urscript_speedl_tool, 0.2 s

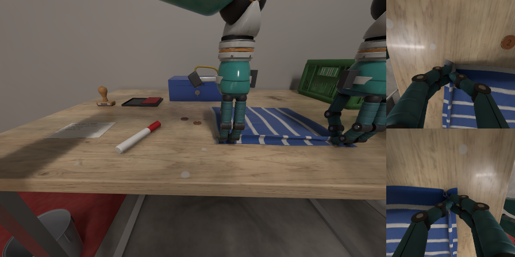R 318 147 260, 1 100 -3, -3 -3 -100, 0, tips 0 -6 146, 12 6 148, -12 6 147. L 74 147 271, 0 100 -2, 3 2 100, 0, tips 0 6 146, 12 -6 147, -12 -8 147. Camera 165, 0 44 90, 100 0 0

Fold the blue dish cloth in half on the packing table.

speedl(in_tool([0.001, 0.013, -0.041, 0.19, -0.01, 0.00]), a=5) # right
rq_move(255) # right
set_thumb([0.000, -0.007, 0.000]) # right
set_index([0.000, 0.005, 0.000]) # right
set_middle([0.000, 0.007, -0.001]) # right
speedl(in_tool([0.000, -0.022, -0.048, -0.18, 0.00, 0.00]), a=5) # left
rq_move(255) # left
set_thumb([0.000, 0.007, 0.000]) # left
set_index([0.000, -0.005, -0.001]) # left
set_middle([0.000, 0.000, 0.000]) # left
